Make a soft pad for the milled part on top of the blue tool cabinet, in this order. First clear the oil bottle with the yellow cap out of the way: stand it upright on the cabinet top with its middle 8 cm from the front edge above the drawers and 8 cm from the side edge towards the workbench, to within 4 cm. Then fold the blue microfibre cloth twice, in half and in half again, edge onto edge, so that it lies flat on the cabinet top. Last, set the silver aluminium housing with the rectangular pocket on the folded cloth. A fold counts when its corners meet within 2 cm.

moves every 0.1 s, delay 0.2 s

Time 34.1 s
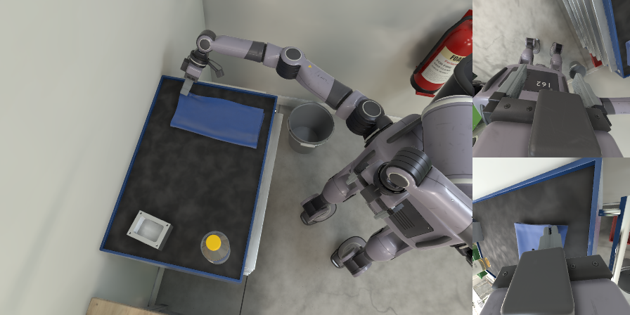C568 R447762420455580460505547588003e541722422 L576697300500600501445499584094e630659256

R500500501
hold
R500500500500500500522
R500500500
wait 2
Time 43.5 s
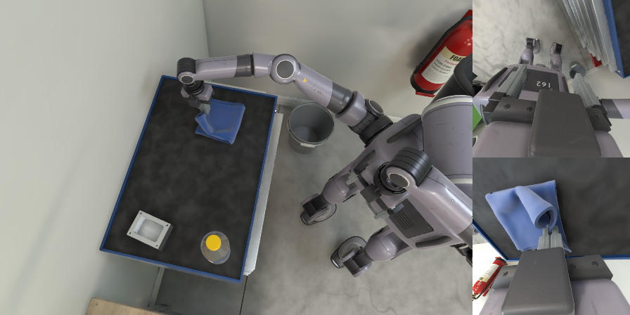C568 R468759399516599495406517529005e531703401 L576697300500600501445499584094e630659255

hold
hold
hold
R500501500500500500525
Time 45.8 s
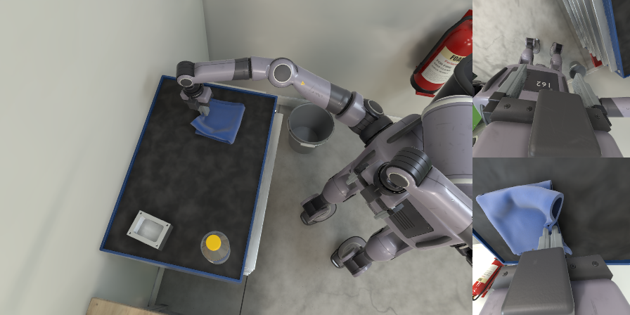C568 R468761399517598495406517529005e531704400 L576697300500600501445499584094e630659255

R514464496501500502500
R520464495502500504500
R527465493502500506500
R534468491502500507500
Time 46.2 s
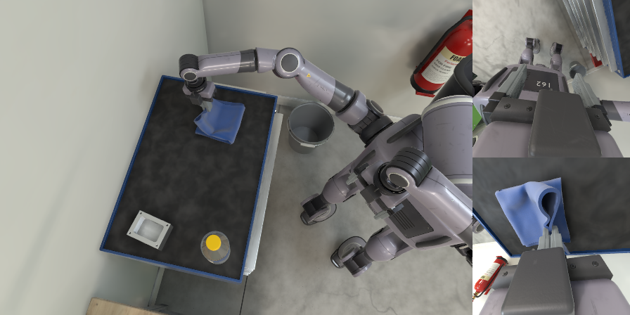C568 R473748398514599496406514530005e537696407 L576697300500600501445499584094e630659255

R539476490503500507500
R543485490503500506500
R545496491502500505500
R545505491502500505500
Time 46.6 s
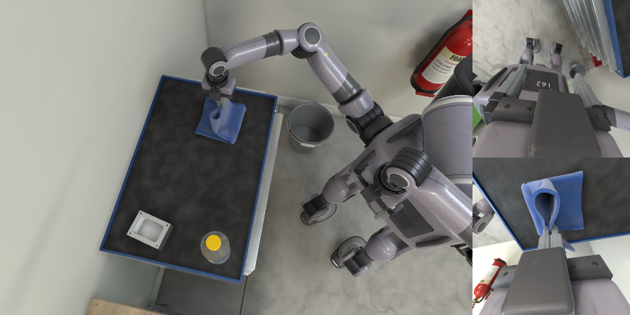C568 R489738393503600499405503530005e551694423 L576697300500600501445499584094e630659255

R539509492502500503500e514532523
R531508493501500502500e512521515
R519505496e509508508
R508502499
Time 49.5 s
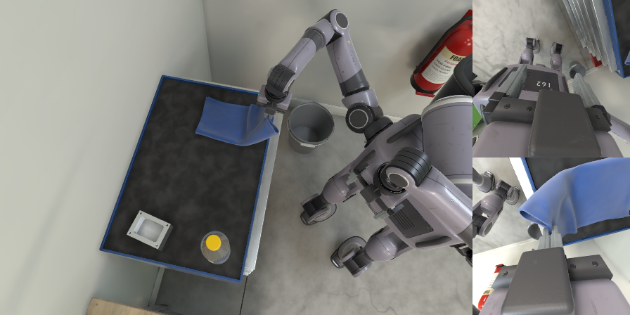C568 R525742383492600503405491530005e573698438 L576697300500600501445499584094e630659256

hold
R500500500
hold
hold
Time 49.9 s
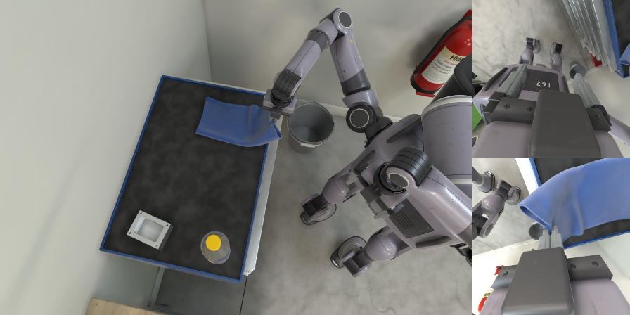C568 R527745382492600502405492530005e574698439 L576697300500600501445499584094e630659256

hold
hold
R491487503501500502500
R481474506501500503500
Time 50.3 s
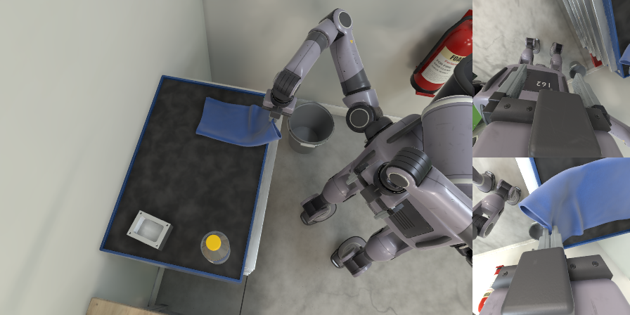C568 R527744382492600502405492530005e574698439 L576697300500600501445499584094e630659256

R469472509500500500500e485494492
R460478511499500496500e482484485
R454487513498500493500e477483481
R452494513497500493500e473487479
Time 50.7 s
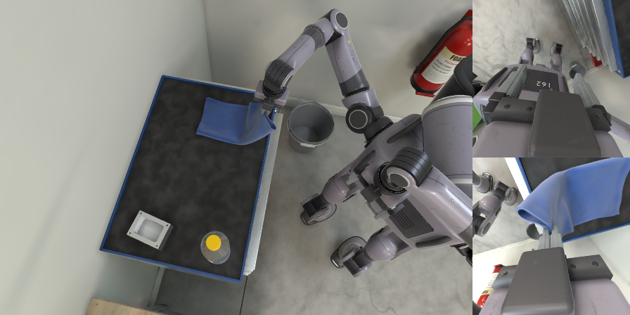C568 R515734386494600502405493530005e569695435 L576697301500600501445499584094e630659256

R451503513497500493500
R452510513497500493500
R454518513497500492500
R456524512498500493500
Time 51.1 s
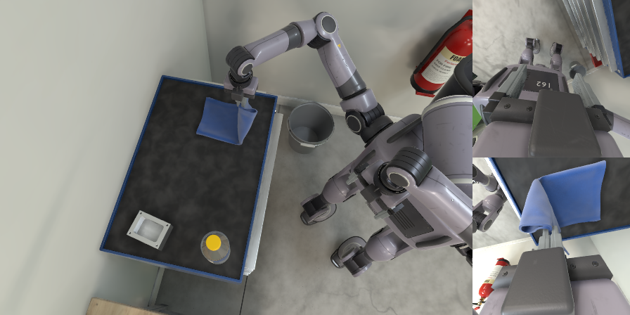C568 R495735392505600498405506530005e556690425 L576697301500600501445499584094e630659255

R461533511498500494500
R467537509498500495500
R476537507
R483533504499500499500
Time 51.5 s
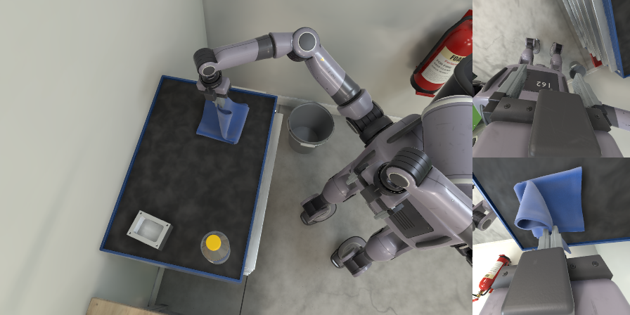C568 R479747398515599495406516530005e542693412 L576697300500600501445499584094e630659255

R489529503
R493524502
R497515501
hold
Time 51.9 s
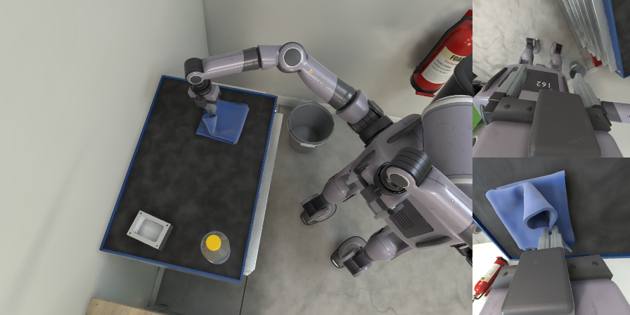C568 R474759399516599495406517530005e536699408 L576697300500600501445499584094e630659255

R500500500
R500500500500500499500
hold
hold
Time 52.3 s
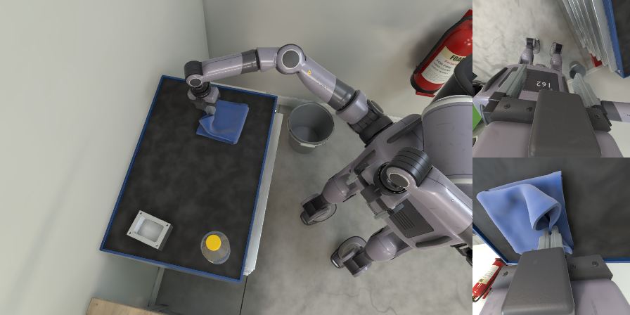C568 R473761399516599495406517530005e536700408 L576697300500600501445499584094e630659255

hold
hold
R500500500500500500525
hold
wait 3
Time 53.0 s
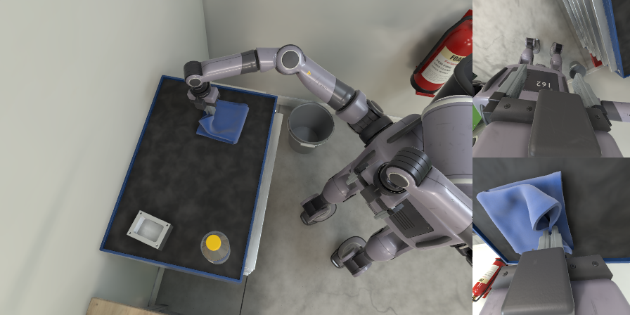C568 R473761399516599495406517530014e536700408 L576697300500600501445499584094e630659255

hold
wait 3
R500498500500500500510
R499486500
R497474501
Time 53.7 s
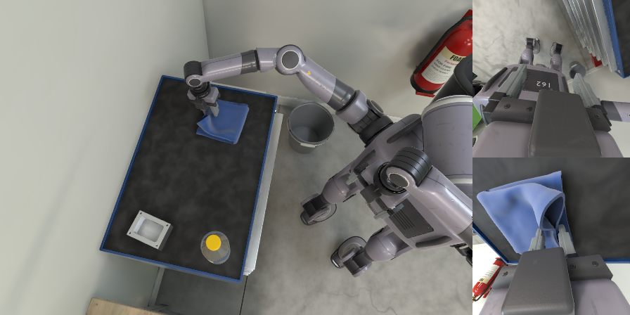C568 R473761399516599495406517530030e536700408 L576697300500600501445499584094e630659255

R497470500
R498475500
R499485500
hold
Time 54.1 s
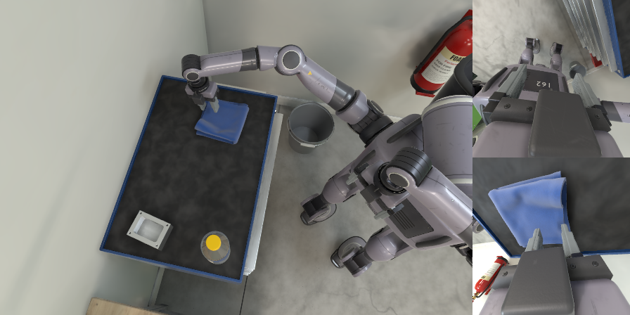C568 R473751399516599495406517530040e536697405 L576697300500600501445499584094e630659255

hold
hold
hold
R497503485501500504500
R494505469503500508500
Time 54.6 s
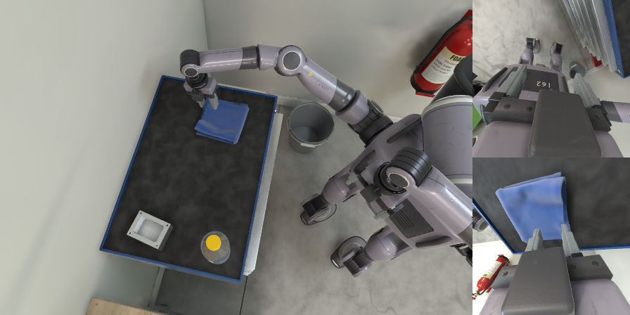C568 R473748399516599495406517530040e536696404 L576697300500600501445499584094e630659255

R493505460504500510500e505486495
R494507460503500510500e503487493
R496514472502500507500
R497520485501500504500
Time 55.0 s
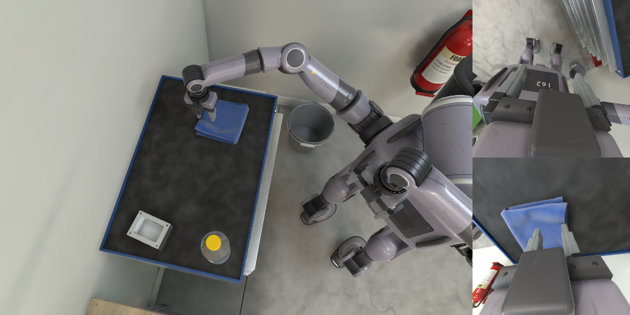C568 R470751385504600500405504530040e537692403 L576697300500600501445499584094e630659256

R498524495
R500524499
R501521500
R500517500
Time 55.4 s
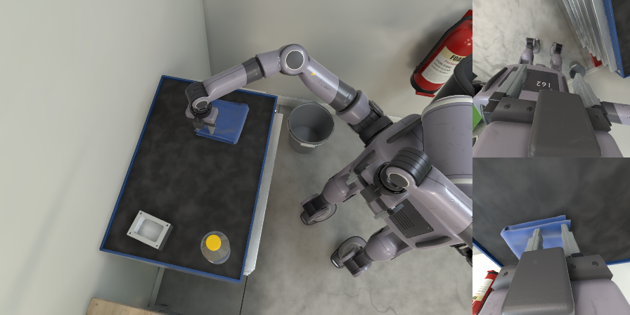C568 R469760381500600501405500530040e536693403 L576697300500600501445499584094e630659256

R500510500
hold
hold
hold
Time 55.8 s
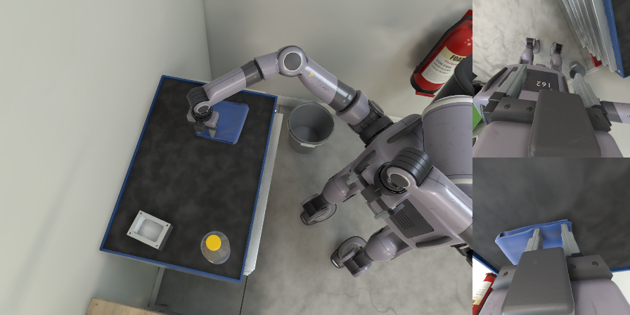C568 R469764380500600500405499530040e536695403 L576697300500600501445499584094e630659256

R500488502500500499490
R500474505500500500490
R500474517500500502490
R502483531501500504500
R502494542501500505494
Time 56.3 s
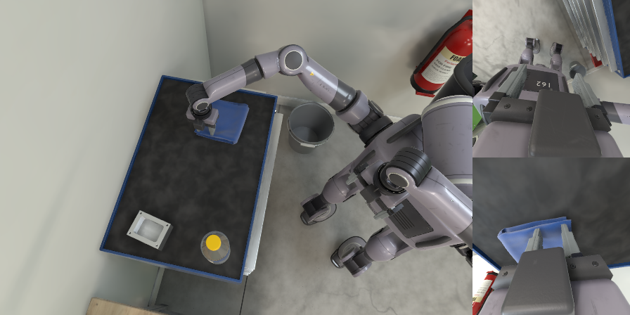C568 R469757382499600500405499530032e538693405 L576697300500600501445499584094e630659256

R501499546501500505500e516504527
R501501542502500504500
R501501533502500504500
R501501518
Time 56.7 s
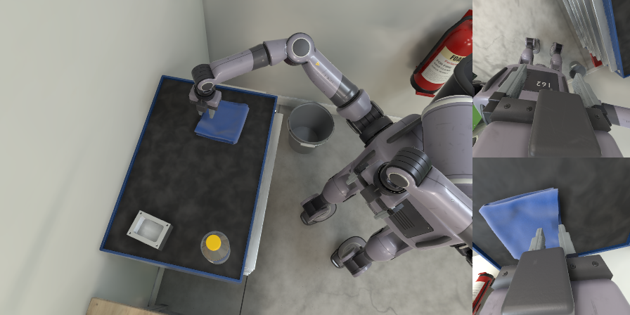C568 R470755399493600502405493530030e544694416 L576697301500600501445499584094e630659255

hold
hold
hold
R500500500
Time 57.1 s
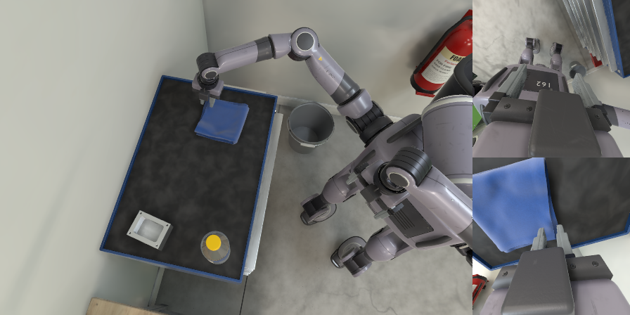C568 R470755406490599503405490530024e546696419 L576697300500600501445499584094e630659255

hold
hold
R500511498
R499521497
R499524498
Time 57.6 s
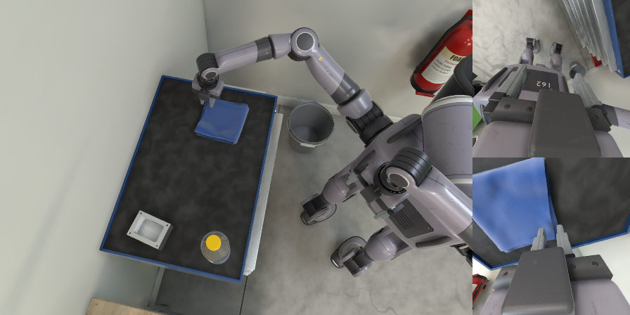C568 R470756406490599503405489530024e546696419 L576697300500600501445499584094e630659255

R500519499
R501510499
hold
R500502500
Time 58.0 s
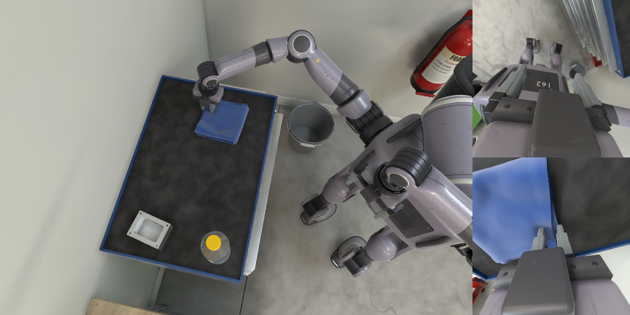C568 R470764405490599503405489530023e545698419 L576697300500600501445499584094e630659255

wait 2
R500504500
hold
R500504500
hold
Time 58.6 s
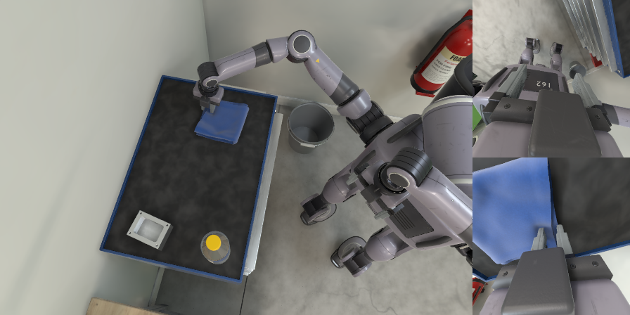C568 R470764405490599503405489530023e545699419 L576697300500600501445499584094e630659255

hold
R500504500500500500490
R500504500500500500490
R500504500500500500490
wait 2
R499504501500500500493
R499504501500500500493
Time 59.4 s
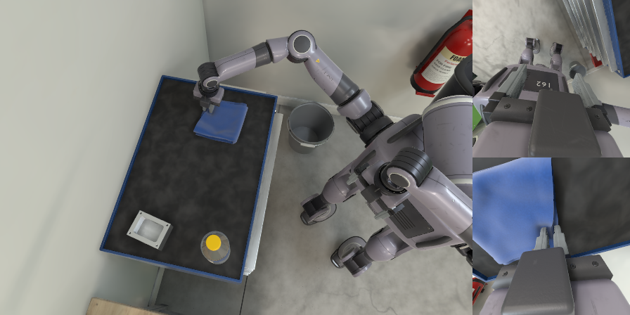C568 R470764405490599503405489529014e545699419 L576697300500600501445499584094e630659255

R500503501500500500493
hold
hold
R500505501
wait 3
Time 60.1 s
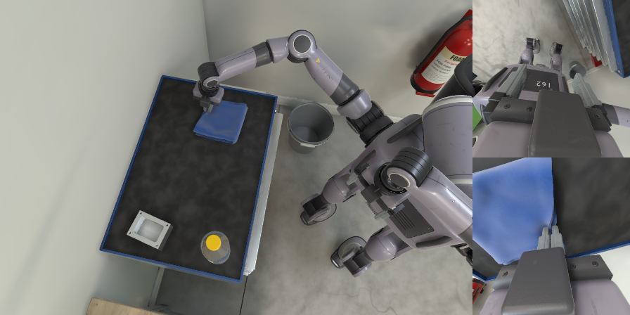C568 R470764405489599503405489529006e545699419 L576697300500600501445499584094e630659255

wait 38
R500499502
R500494503
R498493504
R497495504
R498497502
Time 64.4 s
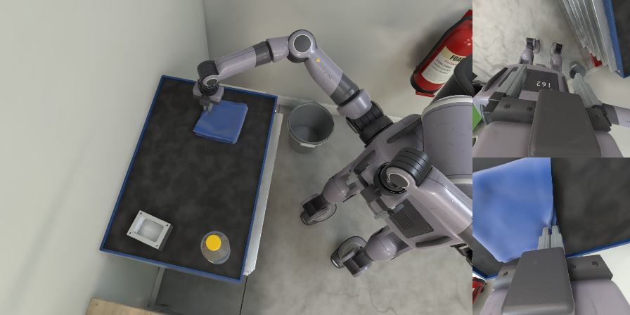C568 R469762406490599503405489530005e545698419 L576697300500600501445499584094e630659255

hold
hold
hold
R501489501
R501479501
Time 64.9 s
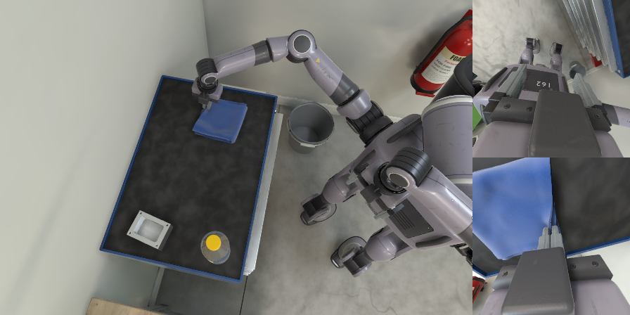C568 R469761406490599504405489529005e545698419 L576697300500600501445499584094e630659255

R500479501
R499488502
R498502503
R497514502
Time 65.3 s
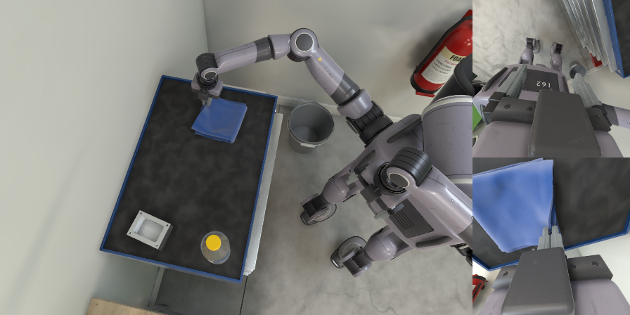C568 R469754407490599503405489529005e545696419 L576697300500600501445499584094e630659255

R497519501
R498518501
R500511501
hold
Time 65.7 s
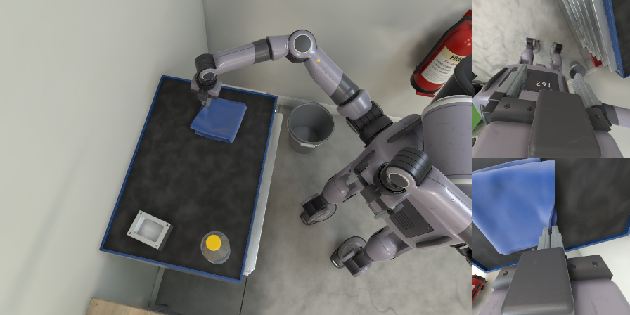C568 R468759407490599504405489529005e544698418 L576697300500600501445499584094e630659255

hold
hold
R500500500500500500519
hold
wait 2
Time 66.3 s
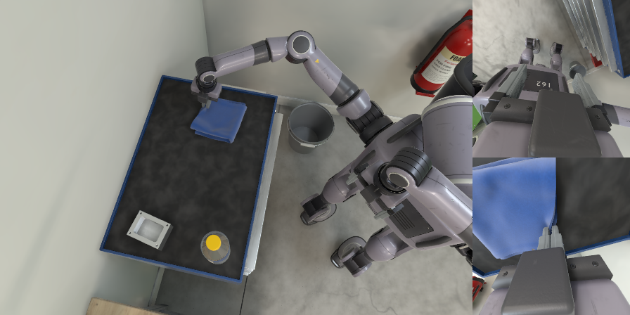C568 R468761408490599504405489529005e544699419 L576697300500600501445499584094e630659255

hold
hold
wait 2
R498489500
R496480499500500499500
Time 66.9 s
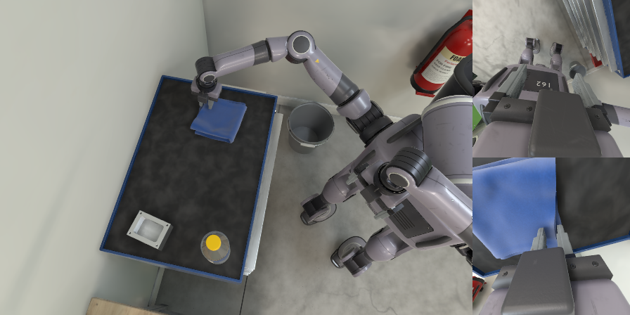C568 R468761408490599503405489529024e544699419 L576697300500600501445499584094e630659255

R493481492499500497500
R490490484498500494500
R488497481498500493500
R490501482498500494500
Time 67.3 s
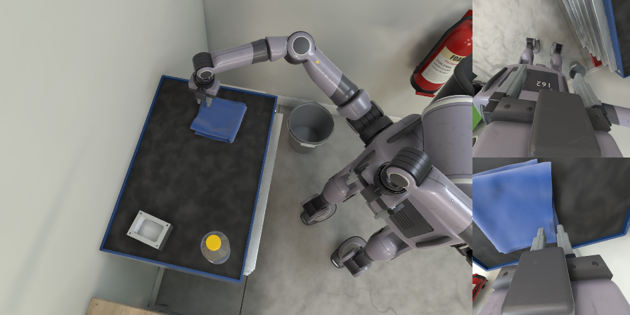C568 R466755406493600503405492530024e540696412 L576697300500600501445499584094e630659255

R494501489498500496500
hold
hold
hold
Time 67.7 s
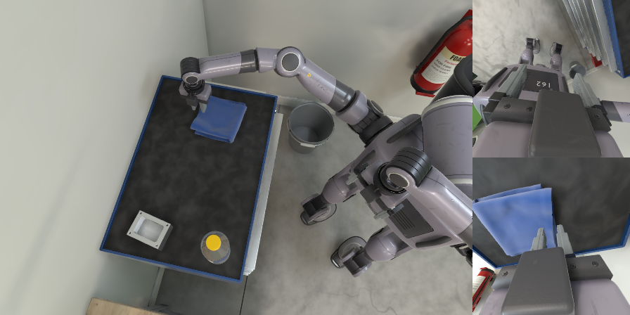C568 R463754400501600500405501530024e534698403 L576697300500600501445499584094e630659255

R501510501500500498507
R501519501499500495500
R501521501498500495500
R501517500499500497500
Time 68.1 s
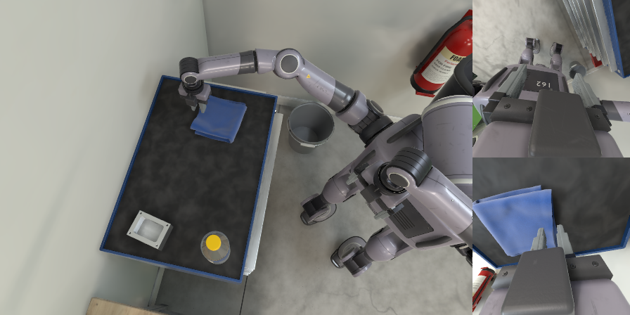C568 R463757400503600500405503530024e533700402 L576697300500600501445499584094e630659255

R501514500
R500512500
R500508500
hold
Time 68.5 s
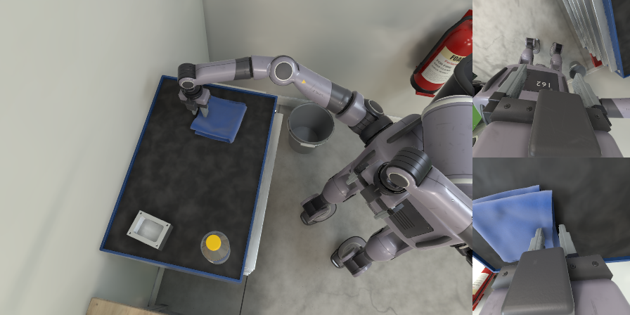C568 R463764400506600498405507530031e531703401 L576697300500600501445499584094e630659255

hold
hold
R500504500500500500469
hold
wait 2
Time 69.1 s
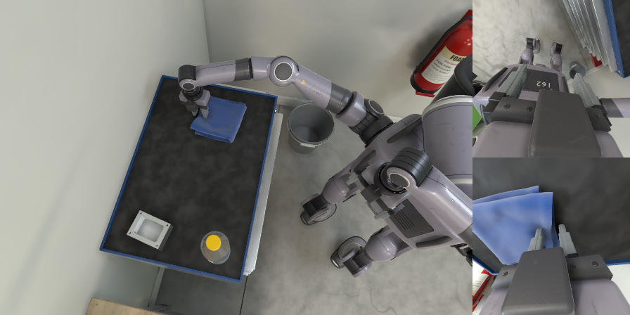C568 R463764400506600498405507530031e531704401 L576697300500600501445499584094e630659255

hold
hold
hold
hold
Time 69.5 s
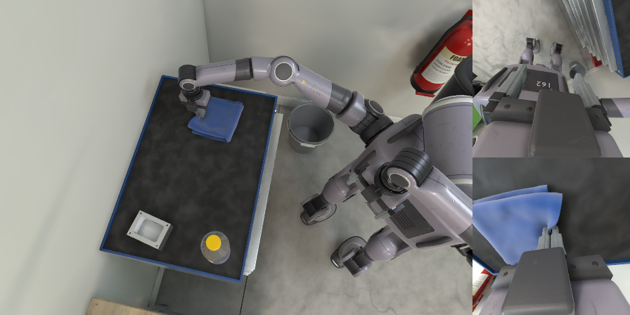C568 R463764400506600498405507529006e531703401 L576697300500600501445499584094e630659255

R501495501502501504500
R503484500503501508500
R508474498501500504500e514480513
R512466496498500496500e505485498
R517461494498500493500e505484496
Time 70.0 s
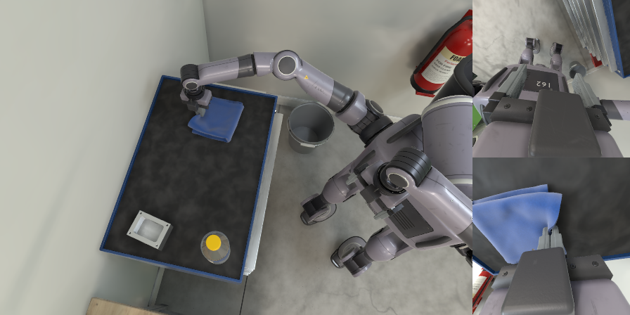C568 R464760400500600500405500530006e536698407 L576697301500600501445499584094e630659255

R522459493499500494500
R531460492500500498500
R537463490501500501500
R543469489501500503500
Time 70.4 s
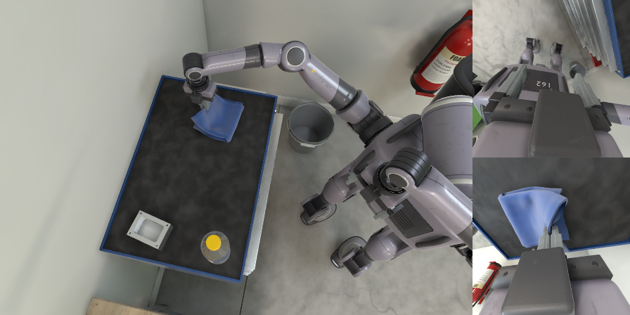C568 R472744397507600498405507530005e541690409 L576697301500600501445499584094e630659256

R546474488502500503500
R549482486502500504500
R550489485502500505500
R550498485502500505500e529508526
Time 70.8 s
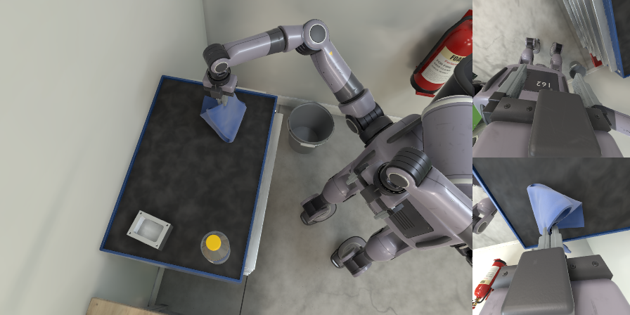C568 R490731392501600500405501530005e556687422 L576697301500600501445499584094e630659256

R548505485502500504500e525508521
R543514485501500503500e519511517
R538520487501500502500e515512514
R531523490e512510511
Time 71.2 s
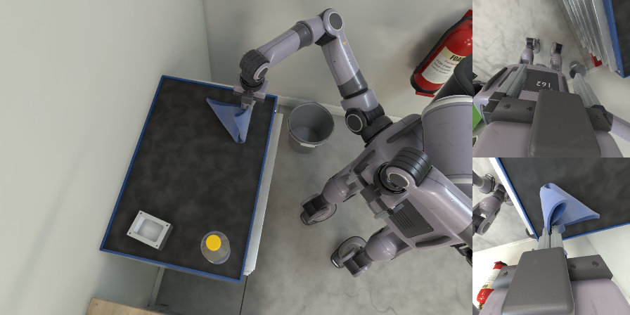C568 R510731385494600502405493530005e567691432 L576697300500600501445499584094e630659255

R523520493500500501500
R513513496
hold
hold
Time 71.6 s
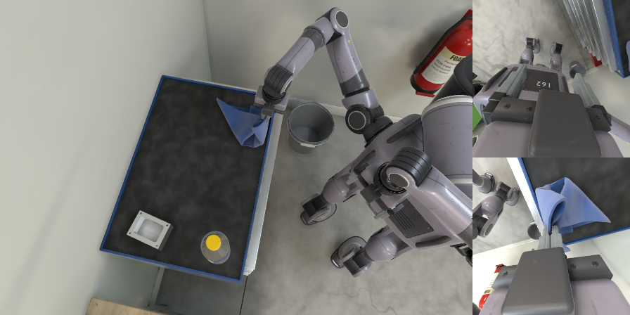C568 R522739381492600503405491530005e571694436 L576697300500600501445499584094e630659255

hold
hold
hold
hold
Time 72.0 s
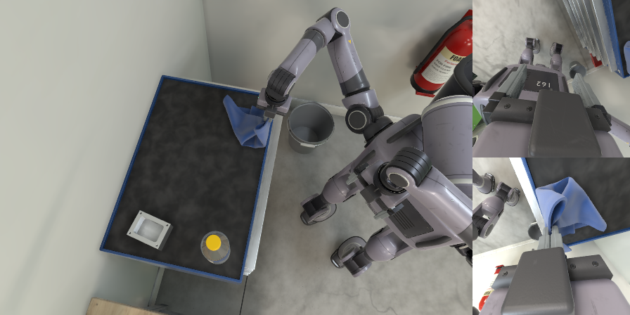C568 R522740381492600503405491530005e571694436 L576697300500600501445499584094e630659256

hold
R491489503500500499500
R483479506500500498500
R478473507499500498500
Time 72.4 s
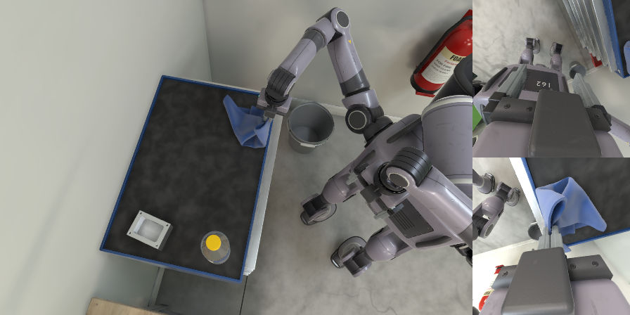C568 R522740381492600503405492530005e570694435 L576697300500600501445499584094e630659256

R478472507499500498500
R479471507499500498500
R480471506500500498500
R482471505500500499500
